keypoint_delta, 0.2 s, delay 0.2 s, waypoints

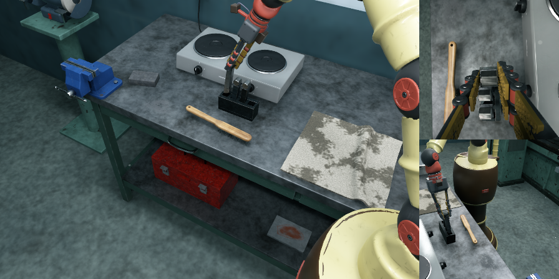R 73 664 987, -38 92 11, 51 11 86, 27. Camera 850, 0 72 69, 100 0 0

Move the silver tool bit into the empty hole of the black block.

R497514499510502515493498486
